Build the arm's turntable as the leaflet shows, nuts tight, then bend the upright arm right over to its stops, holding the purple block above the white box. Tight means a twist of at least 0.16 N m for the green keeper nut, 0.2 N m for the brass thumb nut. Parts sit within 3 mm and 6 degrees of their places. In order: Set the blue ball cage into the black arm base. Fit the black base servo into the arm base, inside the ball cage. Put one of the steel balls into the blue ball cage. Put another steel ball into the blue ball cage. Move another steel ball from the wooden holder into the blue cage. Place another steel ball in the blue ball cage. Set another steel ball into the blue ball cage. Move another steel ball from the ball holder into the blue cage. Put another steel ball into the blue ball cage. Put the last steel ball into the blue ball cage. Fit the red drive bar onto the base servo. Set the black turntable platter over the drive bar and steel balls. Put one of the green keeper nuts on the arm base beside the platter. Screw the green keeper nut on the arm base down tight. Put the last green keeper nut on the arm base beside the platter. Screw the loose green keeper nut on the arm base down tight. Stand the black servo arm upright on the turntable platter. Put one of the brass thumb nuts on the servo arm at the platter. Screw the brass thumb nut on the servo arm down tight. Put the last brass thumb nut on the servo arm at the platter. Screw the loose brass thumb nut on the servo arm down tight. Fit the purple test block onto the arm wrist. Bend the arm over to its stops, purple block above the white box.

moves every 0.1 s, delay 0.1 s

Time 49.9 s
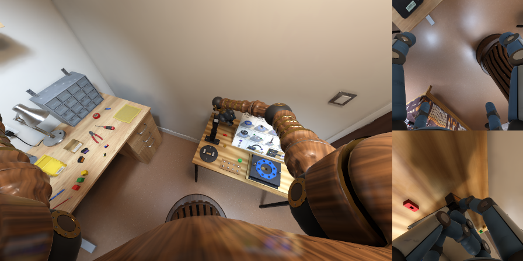C557 R572724418550586504587450501000t500533618i518500680m500494653r483500680e596613344 L336642200500600500519500598195t500610679i610500679m500390679r390500679e350567301

R487456480499500500500e518481502
R494448479498499500500e523477501
R501444480497498500500e526473500
R507443481497498500500e526472499
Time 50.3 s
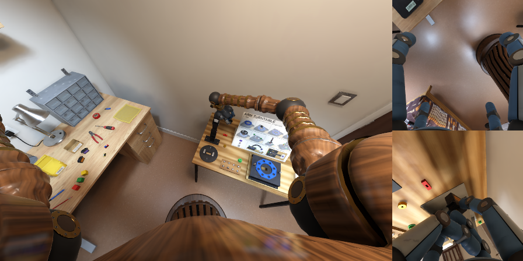C557 R567703409550587504587450503000t500533617i518500680m500494653r483500680e607603344 L336642200500600500519500598195t500610679i610500679m500390679r390500679e350567301

R512444480497498500500e527473496
R515448478497499500500e527475493
R518457477497499500500e526478491
R521467476498499499500e524483489
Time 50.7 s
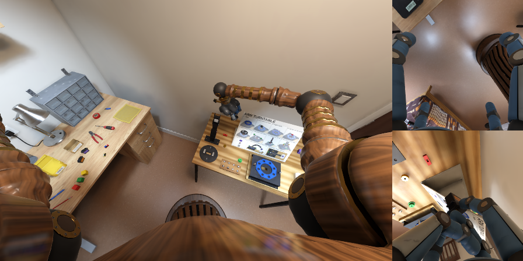C557 R572681400549587504587451508000t500533618i518500680m500494653r483500680e621592340 L336642200500600500519500598195t500610679i610500679m500390679r390500679e350567301

R523479474e524489486
R526490472e524494483
R528502471e525499479
R530512470e525504476
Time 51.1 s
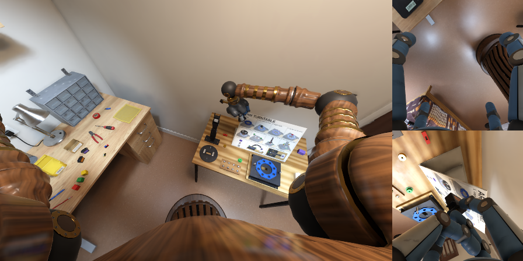C557 R583676388550587504586450508000t500533617i518500680m500494653r483500680e633589332 L335642200500600500519500598195t500610679i610500679m500390679r390500679e350567301

R532524468499501500500e523510474
R533532467500502500500e523513471
R534537467500502500500e521514470
R533539468500502500500e519515470
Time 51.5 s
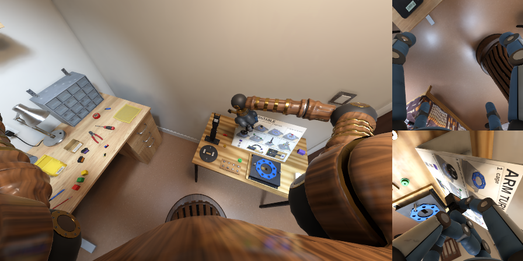C557 R597689375550587502586450507000t500533618i518500680m500494653r483500680e644593319 L335642200500600500519500598195t500610679i610500679m500390679r390500679e350567301

R529539471501502500500e515515473
R525537475e511515476
R517531482e506513483
R510523489e502510491
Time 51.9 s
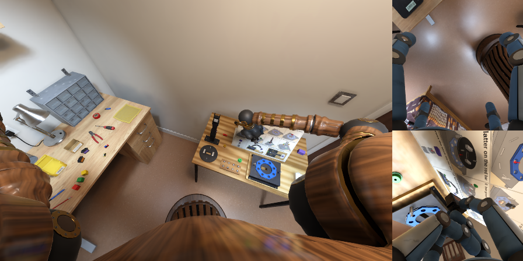C557 R607706364550586502586450505000t500533617i518500680m500494653r483500680e649600308 L335642201500600500519500598195t500610679i610500679m500390679r390500679e350567302

R504512495e500505497
L500500499
hold
hold
